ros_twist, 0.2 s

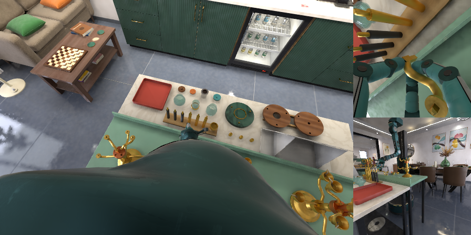R 429 56 884, 53 22 -82, -81 -17 -56, 8, tips 0 -21 152, 7 4 152, -6 3 152. Base. Camera 91 18 1719, 44 13 -89, 28 -96 0

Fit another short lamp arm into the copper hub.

twist: {linear: {x: 0.006, y: 0.107, z: 0.003}, angular: {x: 0.00, y: 0.00, z: 0.00}}
gripper: {position: 0.000}
thumb: {thumb_x: 0.000, thumb_y: 0.000, thumb_z: 0.000}
index: {index_x: 0.000, index_y: 0.000, index_z: 0.000}
middle: {middle_x: 0.000, middle_y: 0.000, middle_z: 0.000}
cmd_vel: {linear: {x: 0.000, y: 0.000}, angular: {z: 0.00}}
